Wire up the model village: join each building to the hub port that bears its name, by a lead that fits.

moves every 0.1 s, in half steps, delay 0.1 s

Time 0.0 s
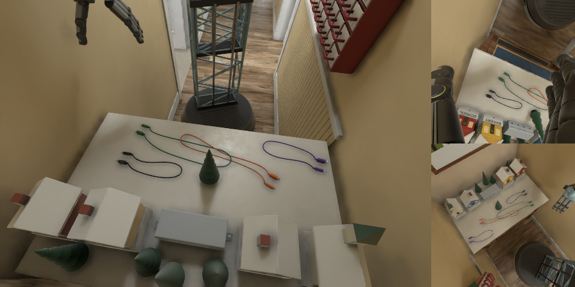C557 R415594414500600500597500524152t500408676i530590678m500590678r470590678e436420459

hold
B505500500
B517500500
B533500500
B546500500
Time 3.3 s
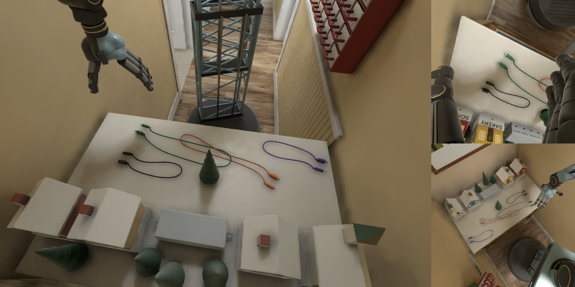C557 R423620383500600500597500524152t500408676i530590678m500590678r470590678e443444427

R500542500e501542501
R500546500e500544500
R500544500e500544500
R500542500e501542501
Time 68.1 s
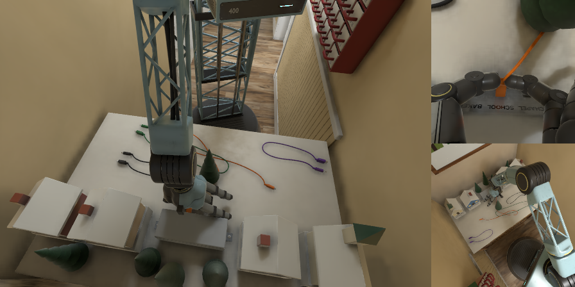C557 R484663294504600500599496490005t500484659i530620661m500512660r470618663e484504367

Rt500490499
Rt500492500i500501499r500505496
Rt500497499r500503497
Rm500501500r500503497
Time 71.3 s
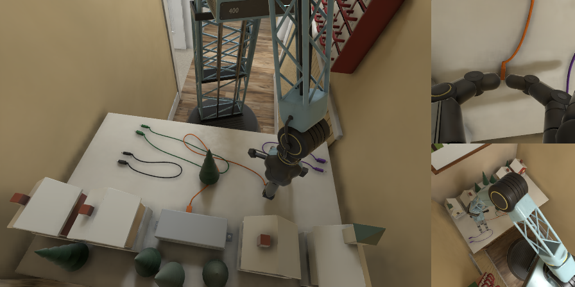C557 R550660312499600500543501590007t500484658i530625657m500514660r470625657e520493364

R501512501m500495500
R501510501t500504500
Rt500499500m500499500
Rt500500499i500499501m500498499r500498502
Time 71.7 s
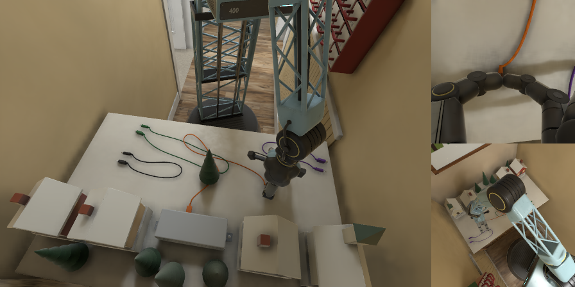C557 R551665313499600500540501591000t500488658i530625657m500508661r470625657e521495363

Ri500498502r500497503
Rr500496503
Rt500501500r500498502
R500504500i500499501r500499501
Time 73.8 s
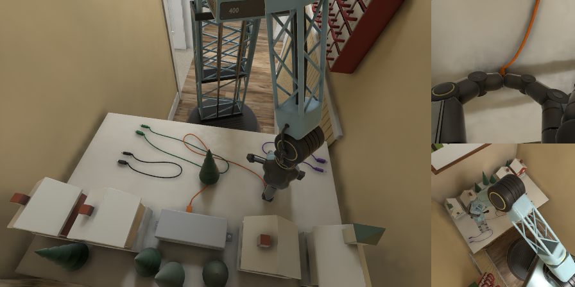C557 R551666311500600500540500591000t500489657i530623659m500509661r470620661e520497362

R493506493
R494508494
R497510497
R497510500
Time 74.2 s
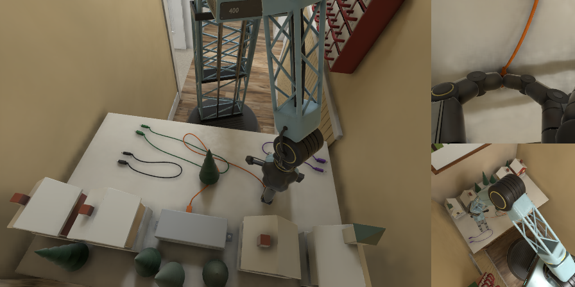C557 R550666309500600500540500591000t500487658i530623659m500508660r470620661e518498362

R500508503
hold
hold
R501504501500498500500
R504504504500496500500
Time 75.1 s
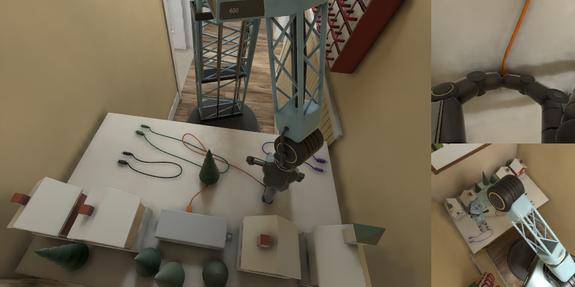C557 R550667310499600498539502592000t500487658i530623659m500508659r470621660e520498362

Ri500503497m500506502
R500504503t500499499m500506502
R499504499t500498499m500507503
Ri500504496m500507503
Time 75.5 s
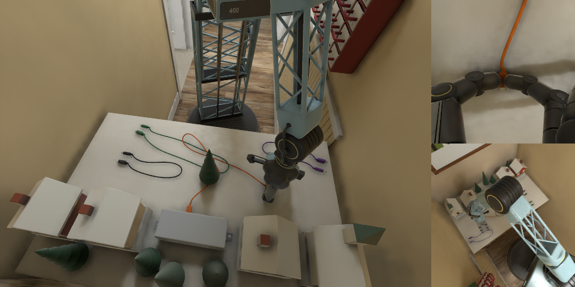C557 R551667311499600496539504592004t500485658i530622659m500512658r470624657e523497362

R497504497t500499500m500507504
R497504497
R497504497500498500500m500506504
R497504497500496500500m500505504
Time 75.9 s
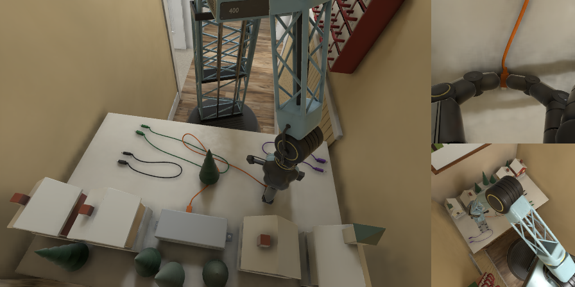C557 R551667310499600497539504592008t500483658i530622659m500515658r470624657e522497362

Rm500505504
R499506499503498500500m500504505
R497508500504498499500
R499510501504498499500
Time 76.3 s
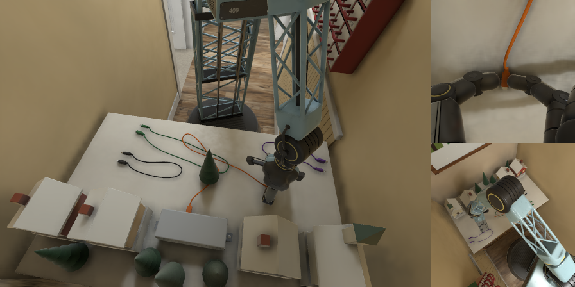C557 R550667310499600497537503593010t500483658i530622659m500516659r470624657e521498362

R499510501504498499500m500504505
hold
Rm500504506
hold
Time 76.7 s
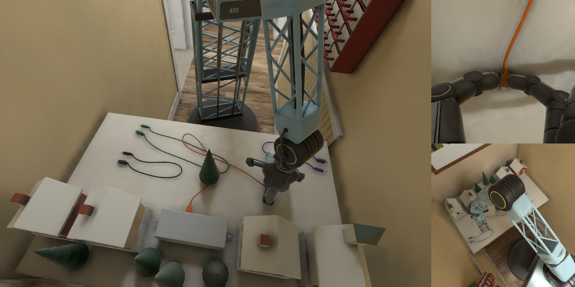C557 R551667310500600500536500593009t500483658i530622659m500515659r470624657e518499361

hold
R500506500500498500500m500505506
R503504500503496500500
R503504503504496499500
R501506504504498499500
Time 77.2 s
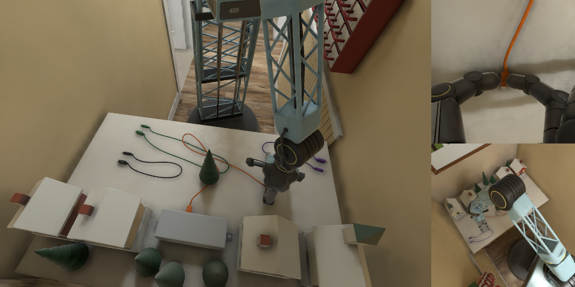C557 R551667310500600500535500594008t500483658i530622659m500515660r470624657e517499361

R503506506
R503506506
R503508506
Rm500506504
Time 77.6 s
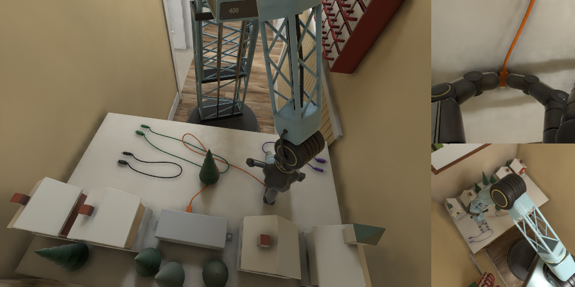C557 R551667311501600503534497594008t500483658i530622659m500514661r470624657e516500361

Rm500503501
R499504499m500497497
Rm500496496
hold
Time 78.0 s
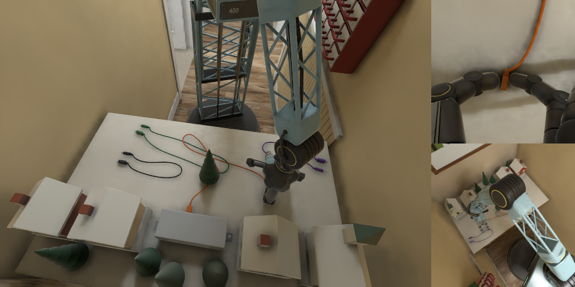C557 R551668311501600503534497594012t500483658i530622659m500518663r470624657e516501361

hold
hold
hold
R500500503t500503500i500503498m500496500
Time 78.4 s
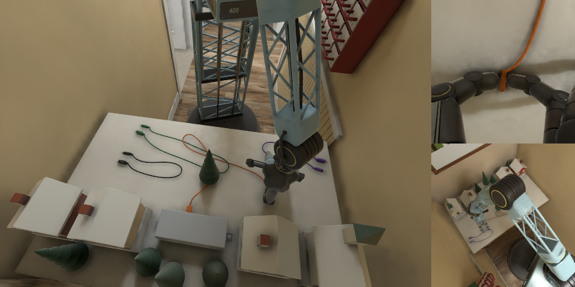C557 R551668311501600503534497594009t500483658i530622659m500515660r470624657e516501361

Rt500504500m500495500
Rt500504500m500495500
Rt500500499i500501499m500498498r500500501
Rt500503497i500495504m500493495r500497503
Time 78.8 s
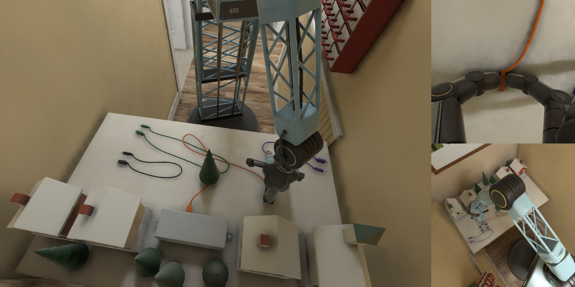C557 R551668311501600503534497594005t500485658i530624657m500513661r470624657e516501361

Rt500506496i500493506m500488493r500493506
R500496500t500507496i500492506m500488493r500493506
R500492500t500507497i500492506m500488494r500492506
R500486500i500492506r500492506
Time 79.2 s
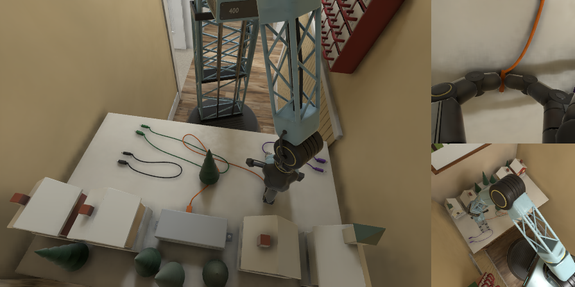C557 R551668311501600503534497594003t500485657i530618662m500511659r470619661e516501361

R501484501t500507496i500492505r500492506
R503480500i500492505r500492505
R501482501501500499500i500492505r500492505
R500488500i500492505r500492505
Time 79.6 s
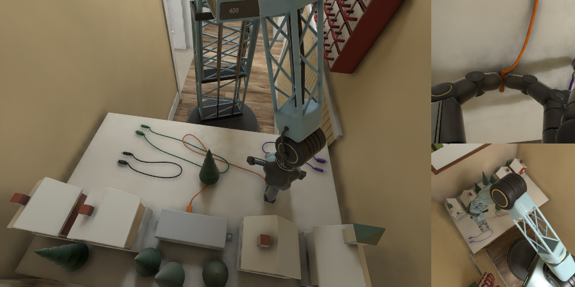C557 R551665311501600503534497594002t500486657i530608669m500511659r470610668e516498362

Ri500492505r500492505
Ri500493504r500493504
hold
R499498499500504500500
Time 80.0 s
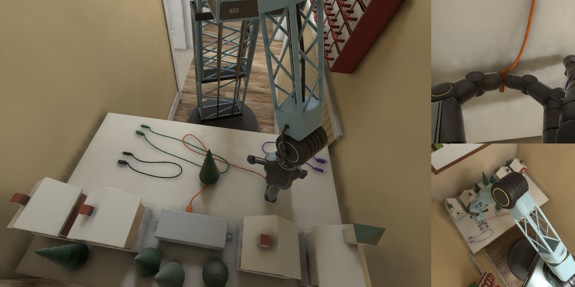C557 R551663311501600503534497594002t500486657i530599675m500511659r470600674e515497362

R493492496503516497500
R487486490504532496500
R480482483506546494500
R480482477507554493500
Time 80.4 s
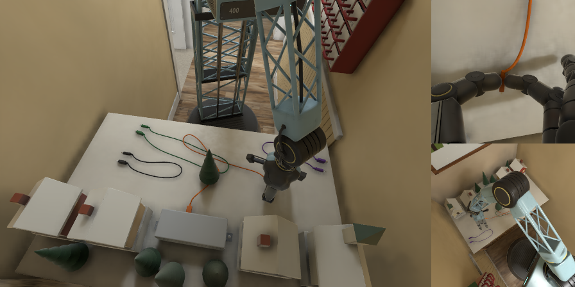C557 R550662310503600504544495590002t500486657i530597676m500511659r470598675e513497363

R476482476506556492500
R472484477506556492500
R464484474506556494500
R455486474507554499500
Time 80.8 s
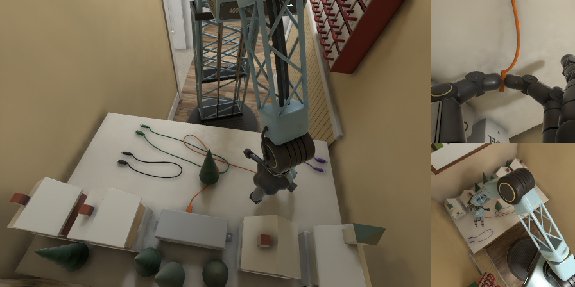C557 R545658306510599506575488565002t500486657i530597676m500511659r470598675e507497364

R444490471513550504500
R434492470517544509500
R430498471520538509500
R428500475518532507500
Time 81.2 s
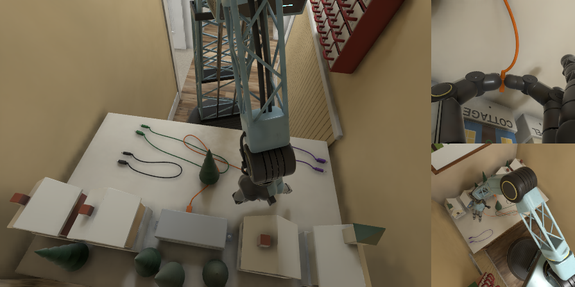C557 R534656300511599510594486533002t500486657i530597676m500511659r470598675e504498363

R424500485517526506500
R424500491517522503500
R425502495516520502500
R425504498514520500500
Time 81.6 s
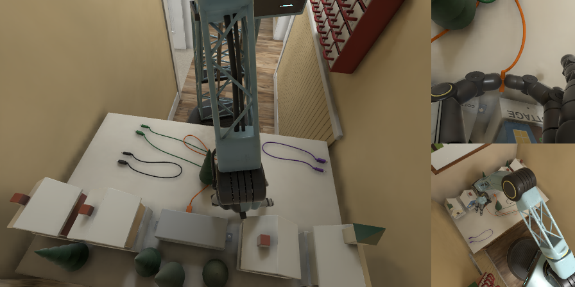C557 R519655296511597521599487511002t500486657i530597676m500511659r470598675e499505362

R422500501508520500500
R421498505503520500500
R419494506496520501500
R419492506490520501500
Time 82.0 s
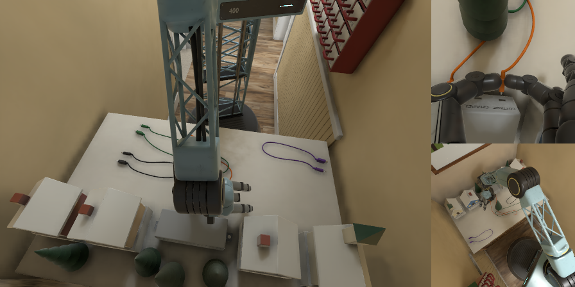C557 R503656296514596525599487496002t500486657i530597676m500511659r470598675e491509362

R421494508486514500500
R421498510483506497500
R421500513483502497500
R421498516483504497500
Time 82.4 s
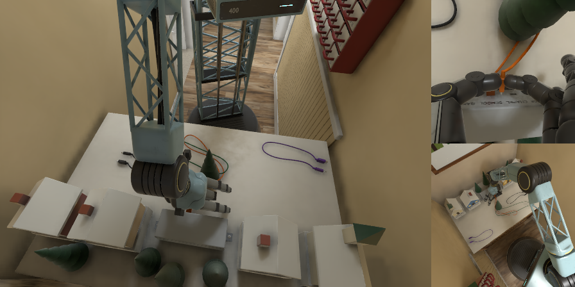C557 R486655297517597515598485487002t500486657i530597676m500511659r470598675e480505368

R425500520483508500500
R428500523484512501500
R430504526487510501500
R429508527490506504500e463490528
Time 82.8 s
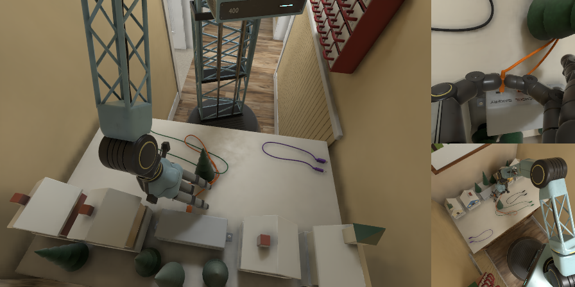C557 R471655301518598503597483484002t500486657i530597676m500511659r470598675e468501376

R428516526491500506500
R432518522494496506500
R443516519496496504500
R456510512496498504500
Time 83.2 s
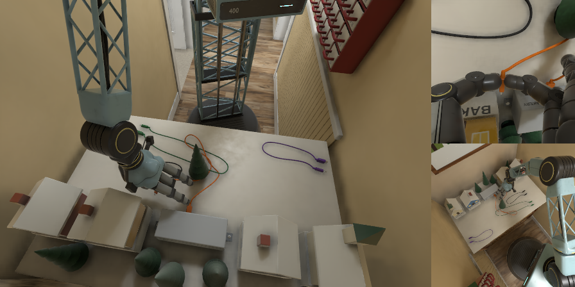C557 R456658306515599497597485484002t500486657i530597676m500511659r470598675e460500381

R477504505
hold
hold
hold
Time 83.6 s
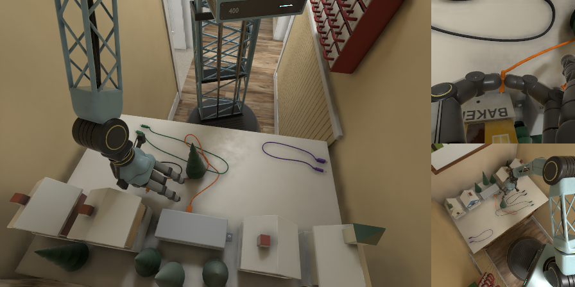C557 R450659307513599495598486485002t500486657i530597676m500511659r470598675e457501383

R496510499500502500500
R492522497500506500500
R487532498499510499500
R487532498499510499500
